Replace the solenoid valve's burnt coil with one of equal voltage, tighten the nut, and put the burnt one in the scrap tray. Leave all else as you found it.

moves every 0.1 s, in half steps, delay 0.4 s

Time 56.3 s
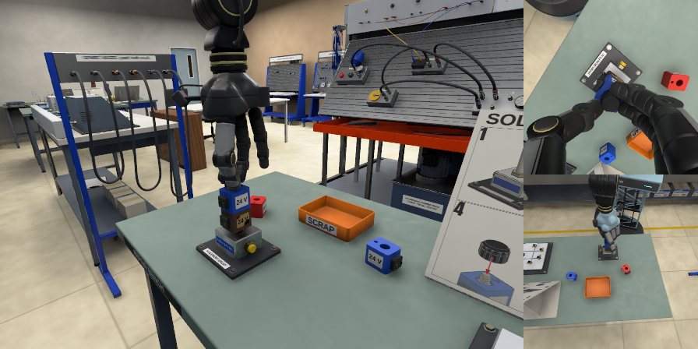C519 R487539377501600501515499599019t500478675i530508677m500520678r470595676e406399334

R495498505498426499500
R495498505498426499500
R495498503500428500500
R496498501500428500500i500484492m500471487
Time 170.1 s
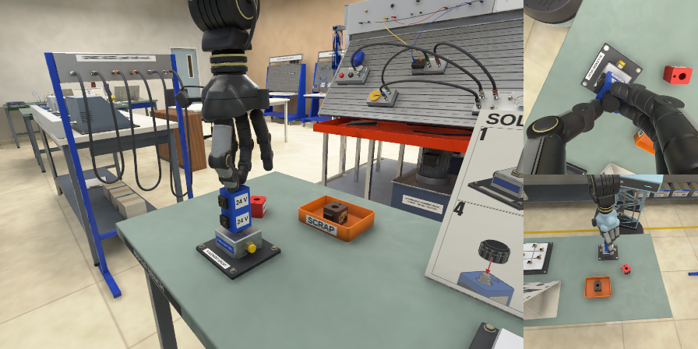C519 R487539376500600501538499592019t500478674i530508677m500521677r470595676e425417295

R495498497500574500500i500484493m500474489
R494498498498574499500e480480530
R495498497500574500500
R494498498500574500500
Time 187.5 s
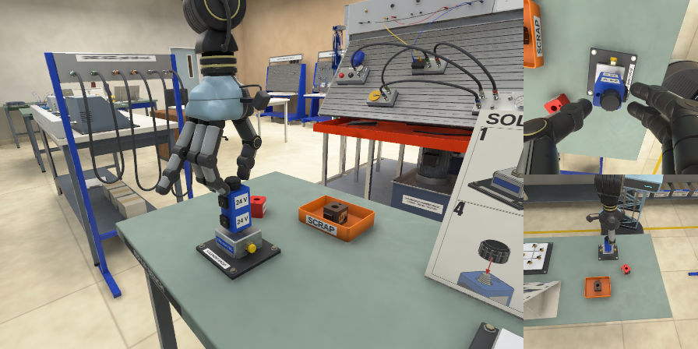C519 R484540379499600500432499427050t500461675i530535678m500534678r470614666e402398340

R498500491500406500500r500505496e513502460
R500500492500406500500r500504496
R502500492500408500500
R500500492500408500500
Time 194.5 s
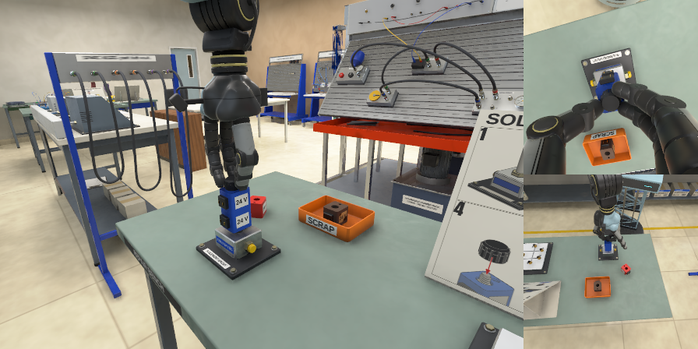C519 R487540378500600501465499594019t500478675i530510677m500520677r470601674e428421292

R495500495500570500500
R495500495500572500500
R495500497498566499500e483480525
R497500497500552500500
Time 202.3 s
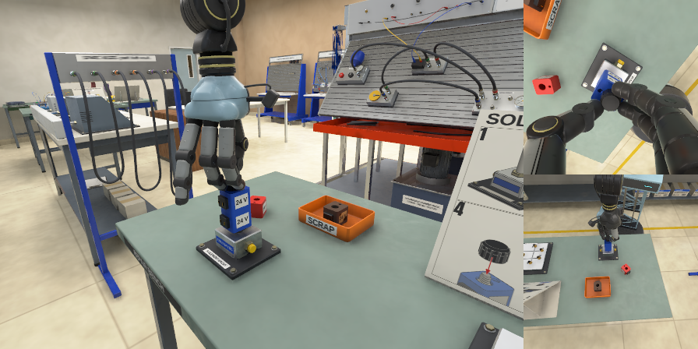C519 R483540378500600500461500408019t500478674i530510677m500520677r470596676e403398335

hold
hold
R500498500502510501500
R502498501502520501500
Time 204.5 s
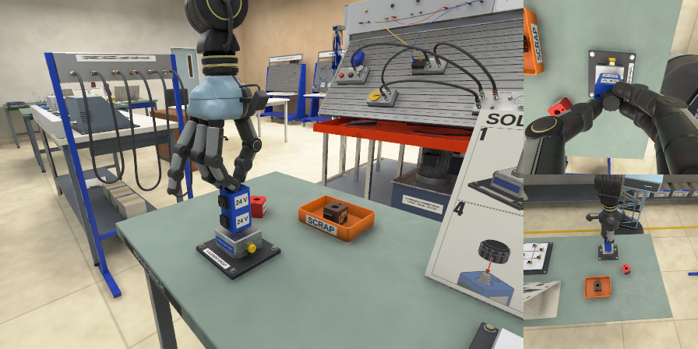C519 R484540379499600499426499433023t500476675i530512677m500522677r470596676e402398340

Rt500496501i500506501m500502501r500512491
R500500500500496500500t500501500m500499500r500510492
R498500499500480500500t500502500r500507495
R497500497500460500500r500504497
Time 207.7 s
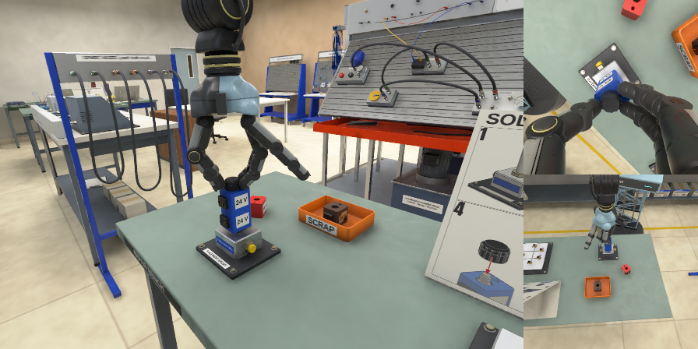C519 R485540375501600500600499503025t500475676i530518678m500523679r470625657e414404312

Rt500507498i500495498m500497499r500499501
Rt500519493i500488494m500488496r500496504
Rt500528489i500481490m500480493r500493506
Rt500523491i500485493m500484495r500491507
Rt500524489i500484492m500482493r500490508
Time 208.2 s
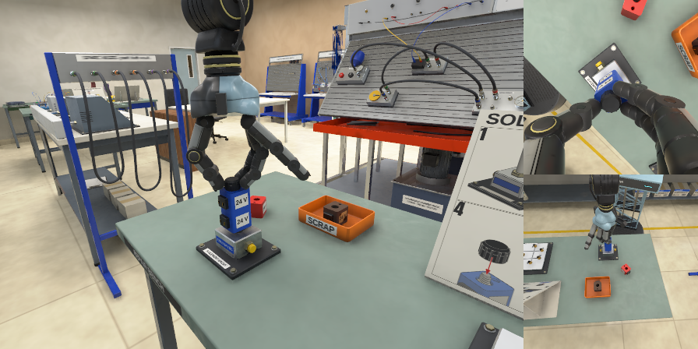C519 R485540375501600500600499503027t500474676i530511679m500524678r470625657e414404312

R503498497t500526487m500478491r500493505
Rt500529486i500485492m500475490r500497502
Rr500498501
Rr500497502
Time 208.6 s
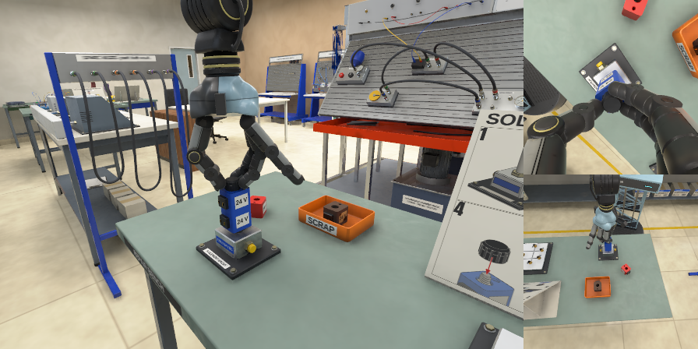C519 R485540375501600500600499503022t500478675i530505676m500523677r470614666e414404313

R502498499500508500500i500489495m500474490r500496502
R502498499500518500500
R502498499500524500500t500528486i500499501m500472489r500497502
R504500499500524500500t500529486r500495502
R504500501500524500500
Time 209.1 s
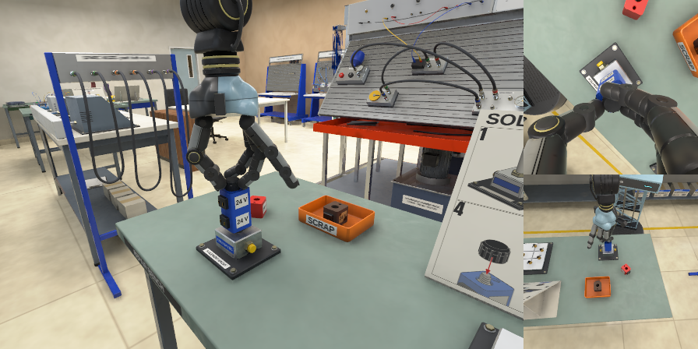C519 R485540375501600500600499503021t500480675i530493669m500523677r470608670e414404312

R504498501500524500500i500503502m500472488r500498501
R506498502500516500500r500496502
R506498502
hold
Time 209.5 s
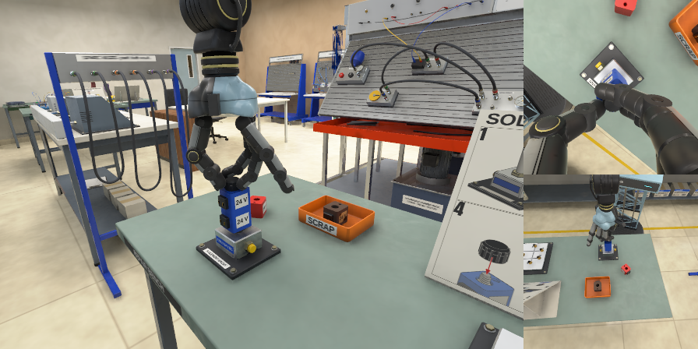C519 R484540375501600499599499488018t500481674i530488668m500522677r470604673e413403314

hold
R506498502501510498500i500505504m500471488r500498501
R505498503501520498500
R505498503501526498500
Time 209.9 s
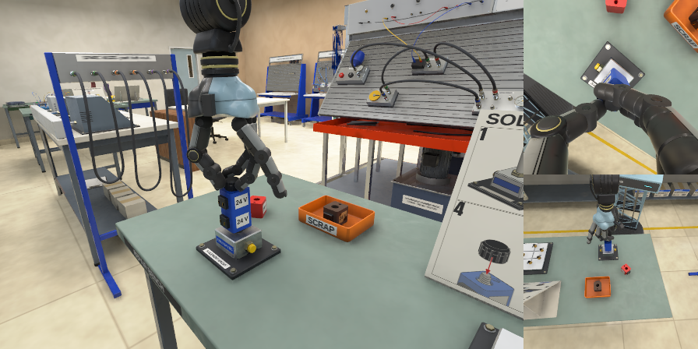C519 R484540375500600499597500477017t500482674i530487667m500523677r470599675e412403316

R507498504501526498500
R507498504500524500500
R507498504500524500500i500508505m500471487r500499500
hold
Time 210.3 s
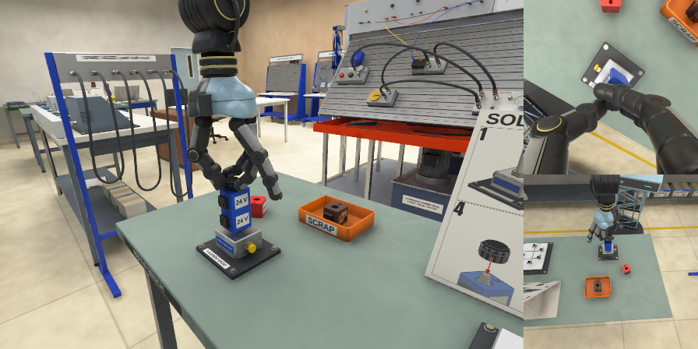C519 R483540375500600499595500469016t500483674i530486667m500522677r470596676e411402317

R507498504501508498500
hold
Rt500525487i500509506m500470487
R510498503t500519491i500507505m500477491
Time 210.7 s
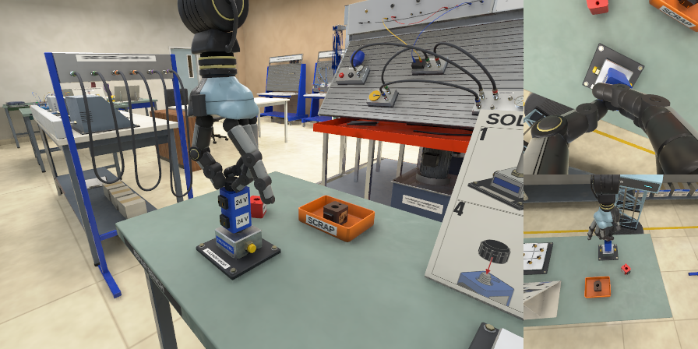C519 R483540375500600499590500456015t500483674i530485667m500522677r470595676e410401319

R511498505t500507498i500502502m500492498
R513498506t500499500i500501500m500501500
hold
Rt500501499i500502501m500501500
Rt500502499i500503501m500502500
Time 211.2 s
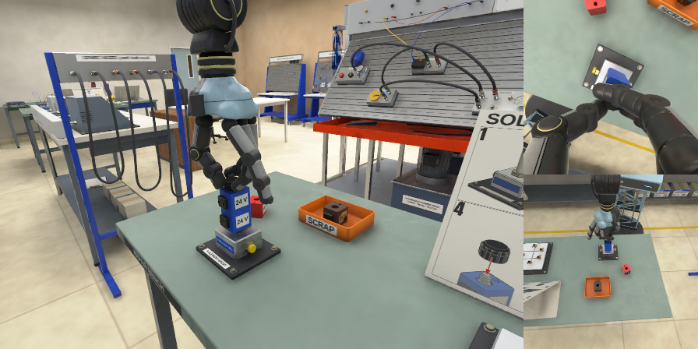C519 R483540375501600499589499454016t500483674i530485667m500522677r470595676e410401319

Rt500501499i500506502m500503500
Rt500496499i500518506m500507500r500510495
Rt500491499i500531509m500510500r500519490
Rt500486499i500541509m500512500r500523486
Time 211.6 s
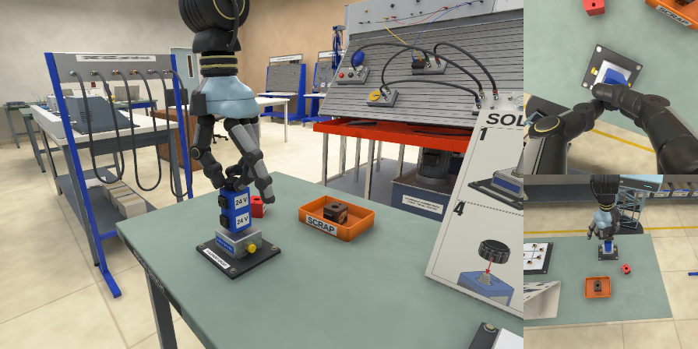C519 R484540375501600499588499453021t500478675i530485666m500523678r470595676e410401319

Rt500483500i500548507m500512501
R501500498t500490501i500529504r500510492
Rt500497501i500509502m500503500r500507494
Rt500502501i500497501r500506495
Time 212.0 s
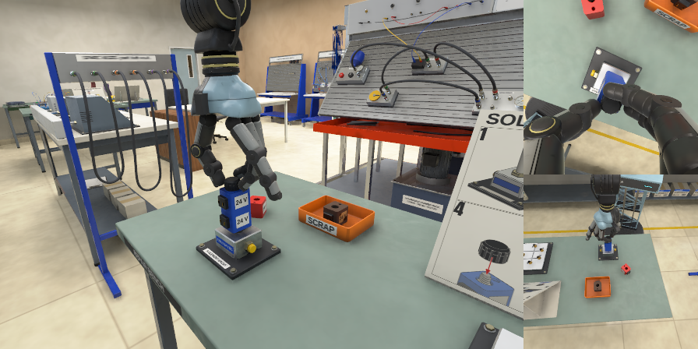C519 R484540376501600500588499453032t500474675i530499670m500529678r470604672e410401320

Ri500495500m500498499
Rt500502500i500497500m500498500
R499500502m500497500
Rm500497500
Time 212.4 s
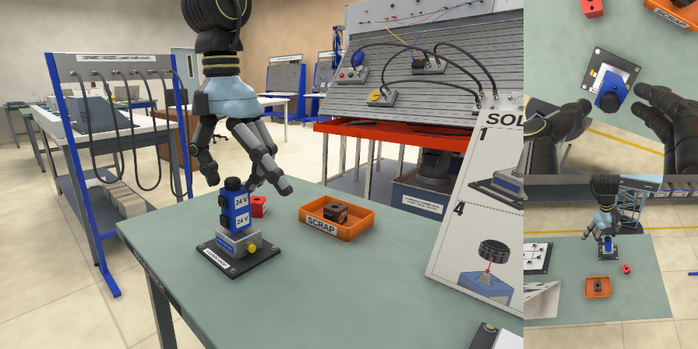C519 R485540376501600499588499453056t500461676i530539678m500540678r470622660e410402319

Rm500497500
hold
R500500500500498500500
R501500498500484500500e506504485
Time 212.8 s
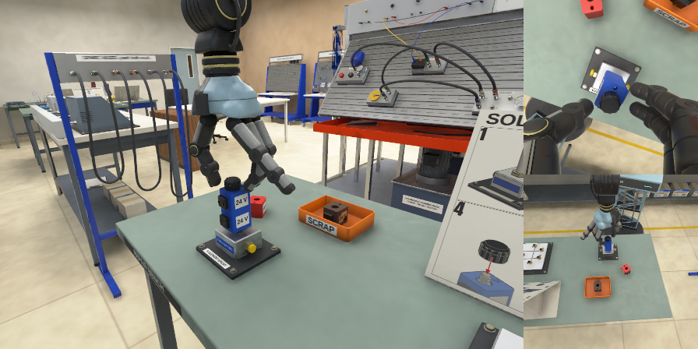C519 R485540376501600499588499453051t500463676i530535678m500537678r470625657e410402319

R499500496500470500500
R500500494500462500500
R501500496500460500500
R503500497500460500500
R503500495499462502500
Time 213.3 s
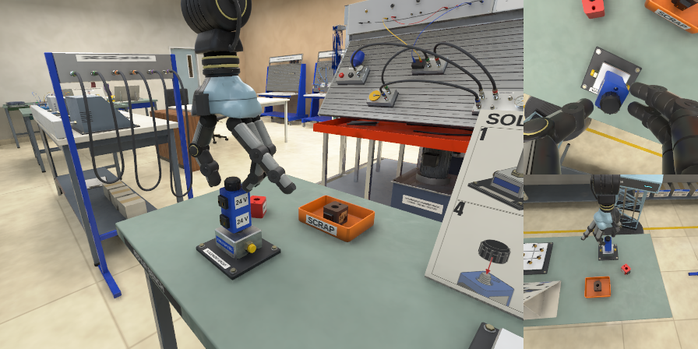C519 R485540376501600499590499457049t500463676i530535678m500535678r470625657e411402319

R501500498500476500500
R500500500
hold
hold
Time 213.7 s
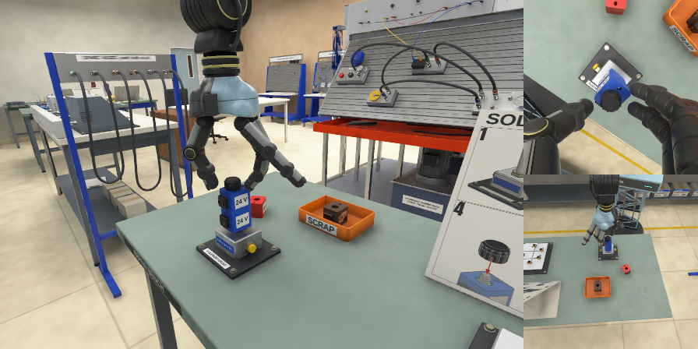C519 R485540375501600500598499480049t500463676i530535678m500535678r470625657e412403315

R501500498
hold
R500500500
Rt500505499i500497499m500497499r500499501
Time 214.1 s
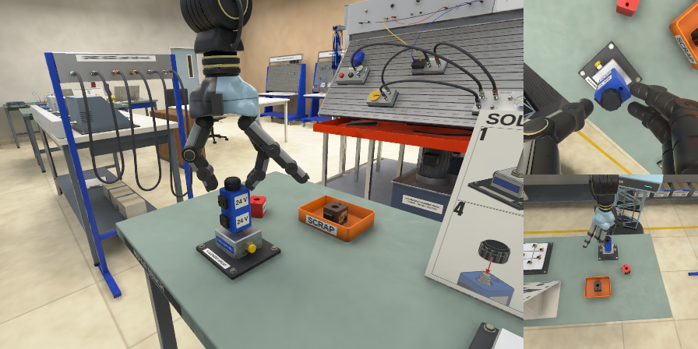C519 R485540374501600500600499494049t500463676i530535678m500535678r470625657e413403314

Rt500501500i500499500m500499500r500500499
Rt500503500i500498500m500498500r500499500
Rt500508498i500494499m500494499r500497502
Rt500501500i500499500m500500501r500503497
Rt500508498i500494499m500494499r500504497
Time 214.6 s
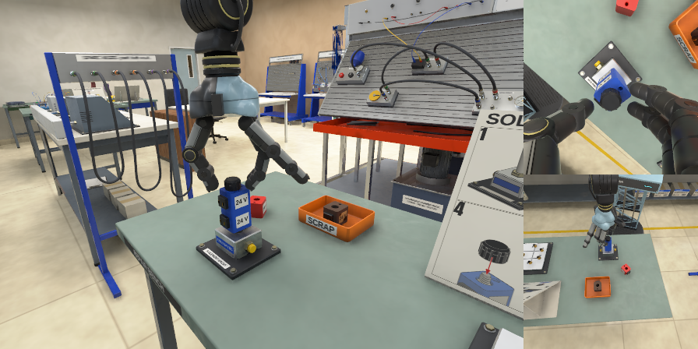C519 R485540374501600500600499494046t500465676i530534678m500534677r470624657e413403314

Rt500499501i500500501m500501501r500507494
Rt500502501i500497501m500497500
Rt500502502i500497501m500497501
Rt500503501i500495500m500496500
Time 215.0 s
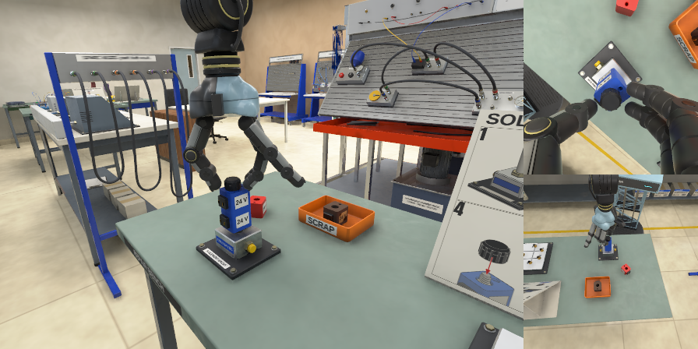C519 R485540374501600500600499494039t500469675i530530677m500531678r470618663e413403314

Rt500505500i500495500m500495500
Rt500506500i500495500m500495500
Ri500495500m500495500
Rt500505500i500495500m500495500
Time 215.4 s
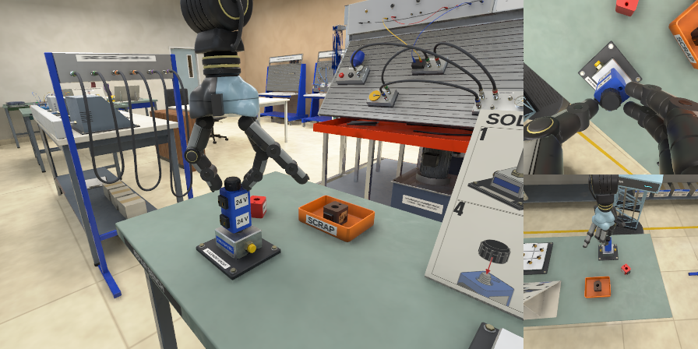C519 R485540374501600500600499494034t500471676i530527678m500528678r470624657e413403314

Rt500500499i500495500m500495500
Ri500495500m500499500
Rt500499500i500495500
Ri500495500m500501500
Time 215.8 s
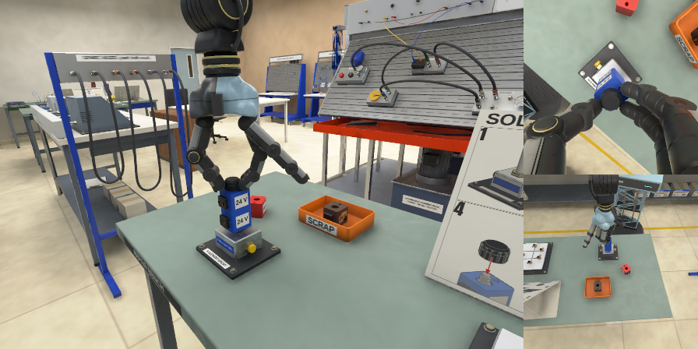C519 R485540374501600500600499494025t500475676i530522678m500523678r470625657e413403314

Ri500494500
Rt500509497i500494497m500493498r500499501
Rt500521492i500486493m500483494r500496504
Rt500531485i500478488m500475489r500492507
R500498500t500527487i500480490m500479491r500491507
Rt500524488i500481491r500492506
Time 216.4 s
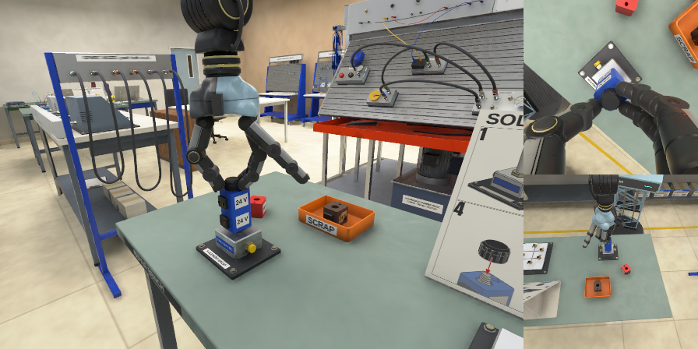C519 R485540374501600500600499494024t500475676i530515679m500522678r470625657e413403314

Rt500524488i500480491r500492506
Rt500527487i500478490m500478491r500492505
Rr500492505
Rr500493504
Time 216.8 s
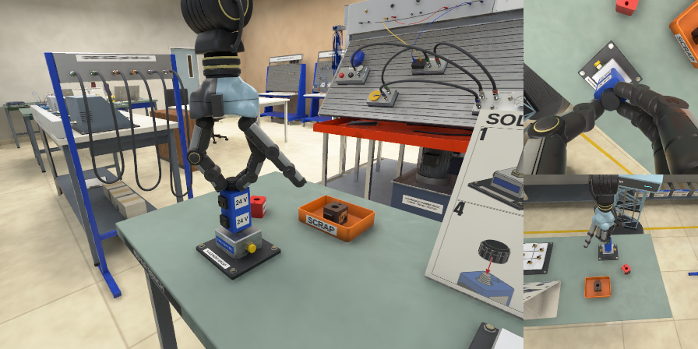C519 R485540374501600500600499494016t500479675i530513677m500518677r470618663e413404314

R500498500500504500500r500493504
R500498500500510500500r500493504
R500496500502516501500
R498496499502520501500r500496502
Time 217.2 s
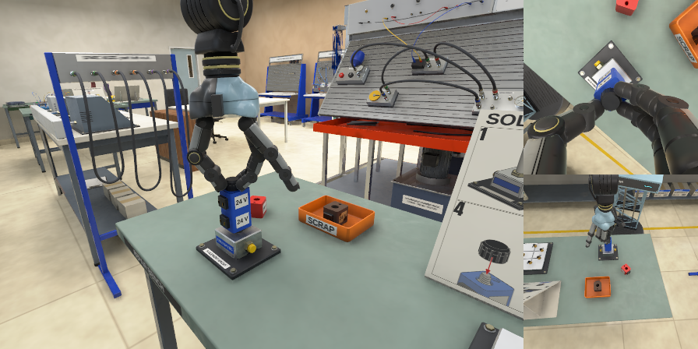C519 R485540374501600500600499494016t500479675i530513677m500518677r470607670e413403314

R498498499500520500500
R500498500500520500500
R500498500500516500500r500498501
R501498498500510500500
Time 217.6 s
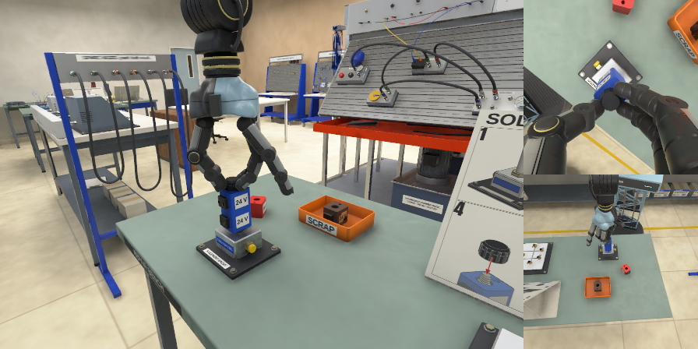C519 R485540374501600500599499488016t500479675i530512677m500518677r470600674e413403314

hold
hold
R501498498500510500500e499500496
R501498498500518500500
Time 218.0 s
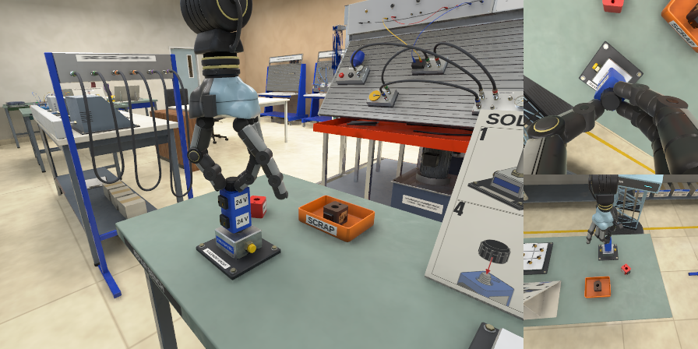C519 R484540374501600500597499476016t500479675i530512677m500518677r470598675e412403316

R500498500501522498500
R500498500501522498500
R500498500500522500500
R500498500500522500500
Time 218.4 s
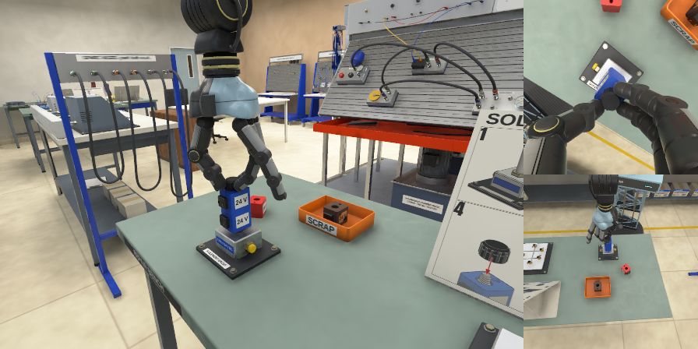C519 R484540374500600499596500473016t500479675i530512677m500518677r470597676e412403316

hold
R502498501501508498500
hold
hold
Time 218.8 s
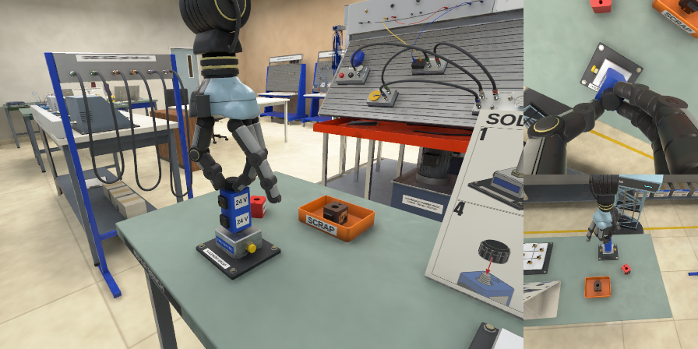C519 R484540374500600500592499462016t500479675i530512677m500518677r470597676e411402317

R500498500500512500500
R498498499500520500500
R498498501501524498500
R498498501501524498500
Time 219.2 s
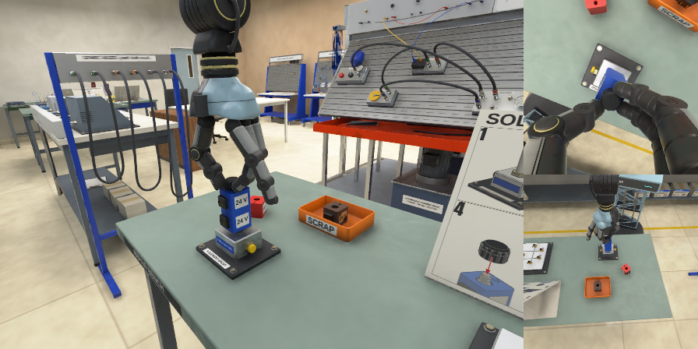C519 R484540374500600499590500456016t500479675i530512677m500518677r470597676e411402318

R500498500500524500500
R498498499500522500500
hold
Ri500481490m500477490r500499500
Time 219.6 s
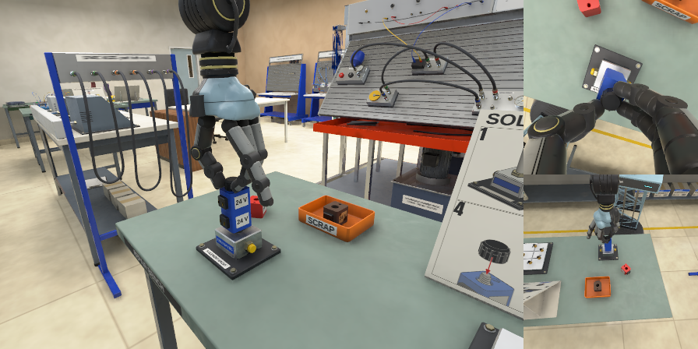C519 R484540375500600500584499446016t500479674i530512677m500518677r470597676e410401319

R501498496
R501498496500506500500
Rr500499500
hold
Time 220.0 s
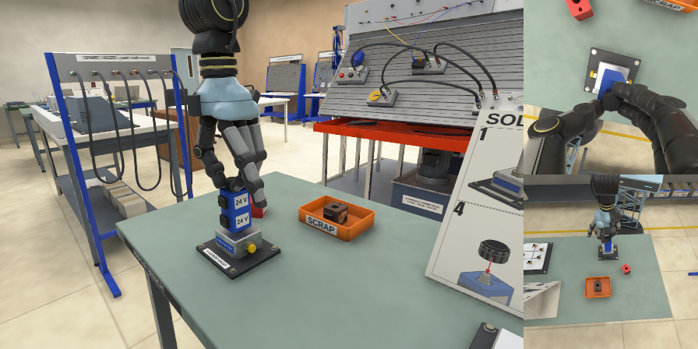C519 R484540375500600499579499438016t500479674i530510677m500519677r470596676e409401321

Rt500521491i500486493m500482493
Rt500507497i500495498m500494498
Rt500499500i500501500m500500501r500501500
Rm500501500
Ri500501500
Rt500501500i500502500m500501500
Rt500499500i500504500m500502500
Rt500494500i500512500m500507500r500509495
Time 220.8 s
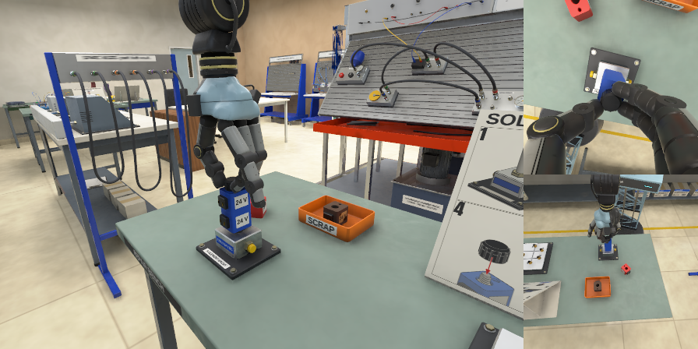C519 R484540375500600499578499438019t500478675i530510677m500520678r470595676e409401321

Rt500488500i500522500m500511500r500517490
R498500499500500500500t500483500i500528500m500512500r500522486
R498500501i500518500m500510500r500518488
Rt500493500i500507501r500512491
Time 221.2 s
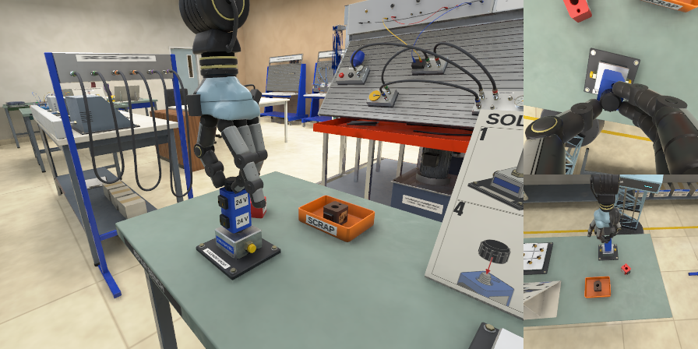C519 R484540375500600499577499437023t500476675i530512677m500521678r470596676e409401321

Rt500499500r500507494
Rt500502500i500498501r500504496
hold
Ri500499500r500502499
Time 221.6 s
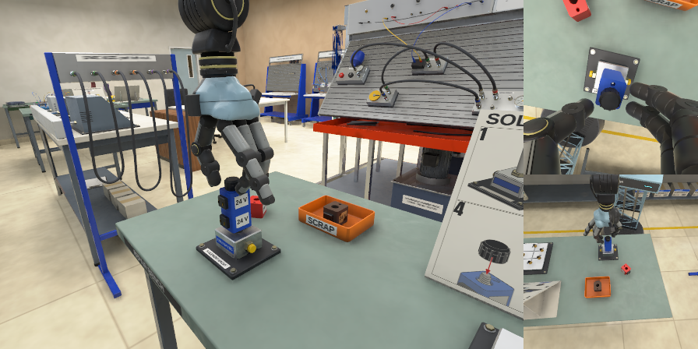C519 R484540375500600499577499436046t500463676i530534677m500532678r470614665e409401321

hold
hold
hold
R500494500t500497500i500504500m500504500
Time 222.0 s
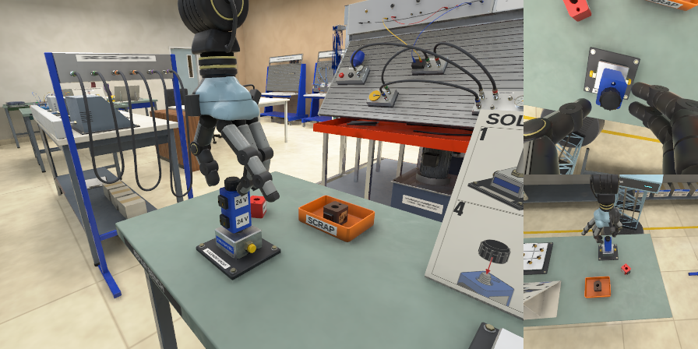C519 R483540375500600499577499437053t500460676i530537678m500536678r470623658e409401321

R500488500t500493500i500507500m500508500
R500482500t500490500i500510500m500510500
R501480498t500488500i500512500m500511500
R501474498t500487500i500512500m500512500
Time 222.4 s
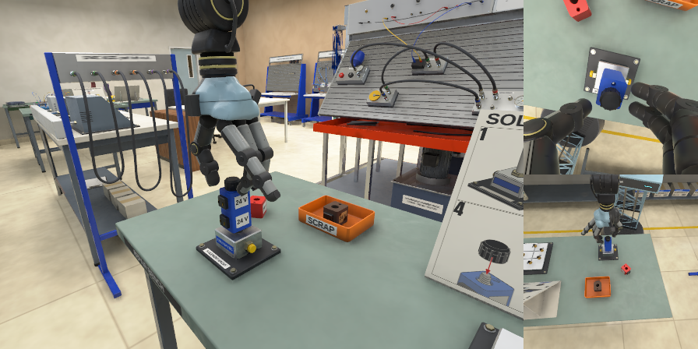C519 R483540375500600499577499437053t500461676i530537678m500537678r470625657e409401321

R499472498t500487500i500512500m500512500e488492491
R499470498t500487500i500512500m500512500
R501470498t500488500i500512500m500512500
R500468500t500488500i500512500m500512500
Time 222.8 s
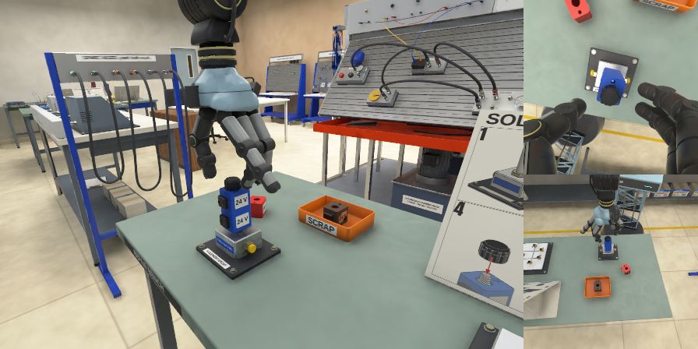C519 R484536375500600499577499437074t500451676i530548678m500548678r470625657e407399321

R498468501t500488500i500511500m500512500
R495470497t500486500i500511500m500511500
R493470494t500487500i500511500m500511500
R492470490t500489500i500512499m500511499
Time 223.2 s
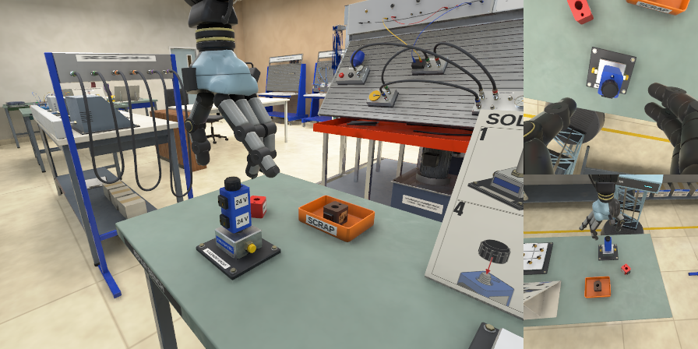C519 R483531374500600499577499437099t500438676i530561679m500560678r470625657e404397319

R491472487t500488500i500512500m500511500
R490476485t500488500i500511500m500511500
R488476484t500493501i500508500m500509500
R486478484t500495500
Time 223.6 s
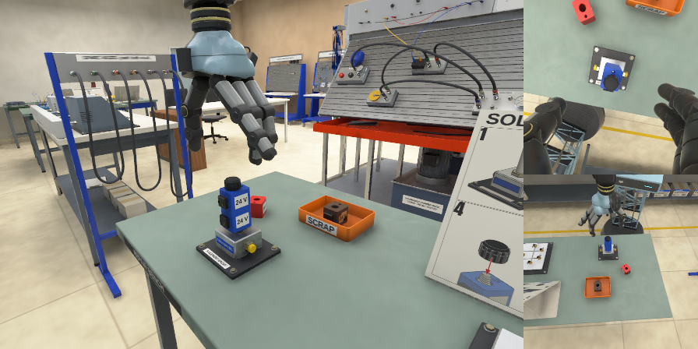C519 R482523374501600499577499437131t500422676i530576679m500576679r470625657e400395319

R484478483t500497500
R484480483
R484480481
R484480481
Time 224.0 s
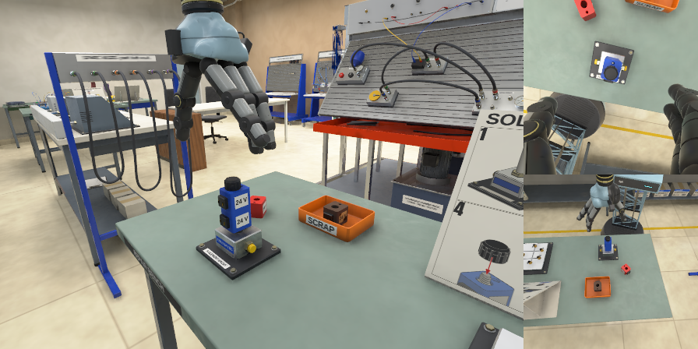C519 R480518370501600499577499437152t500410676i530590678m500590678r470625657e395392318

R485482479
R487482480
R486480482
R486478482
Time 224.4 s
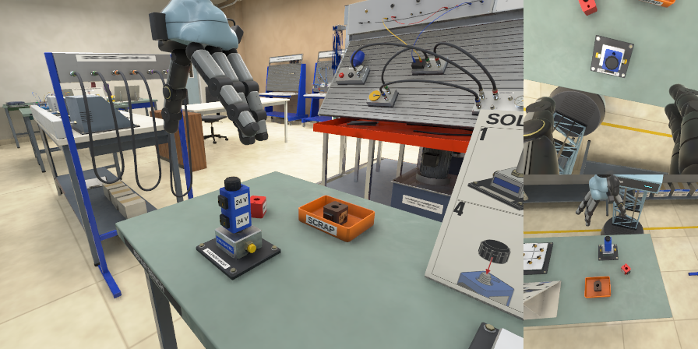C519 R477514367501600499577499437152t500407676i530590678m500591678r470625657e389389317

R486478482
R486482484
R487482486
R489484487
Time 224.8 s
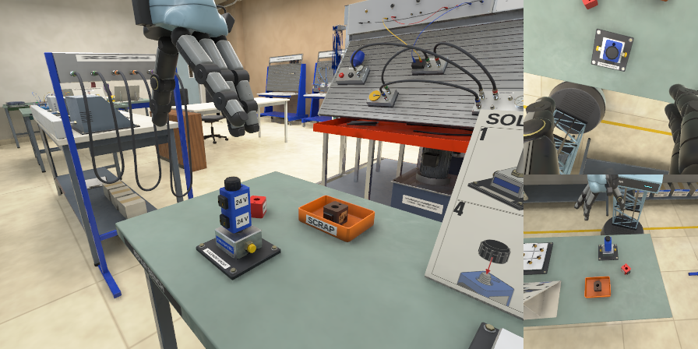C519 R474510363501600499577499437152t500407676i530590678m500591678r470625657e383387316

R491486487
R494490490
R495492495
R497496497
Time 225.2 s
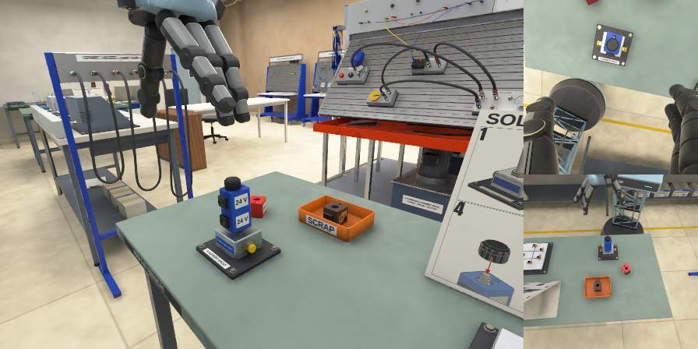C519 R471506360501600499577499437152t500407676i530590678m500591678r470625657e378384316

hold
hold
hold
hold
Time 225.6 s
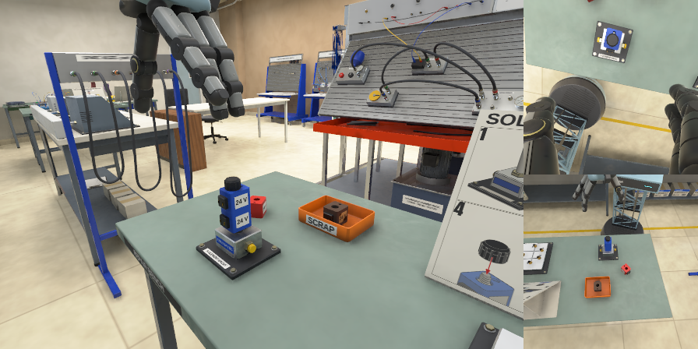C519 R469504358500600499577499437152t500407676i530590678m500591678r470625657e374383316

hold
hold
hold
hold
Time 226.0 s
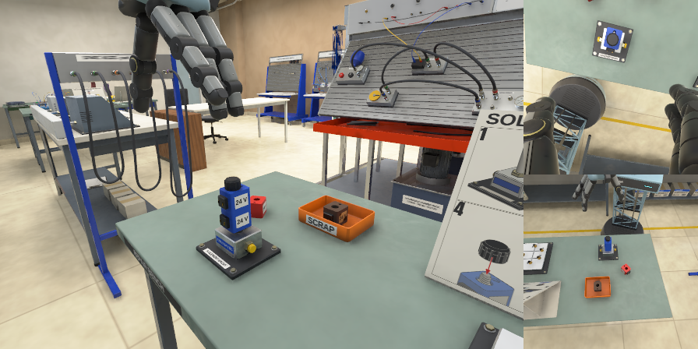C519 R469504358500600499577499437152t500407676i530590678m500591678r470625657e374383316

hold
hold
hold
hold
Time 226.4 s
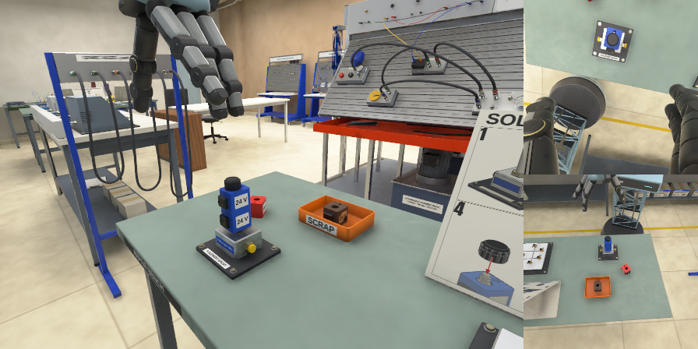C519 R469504358500600499577499437152t500407676i530590678m500591678r470625657e374383316

done
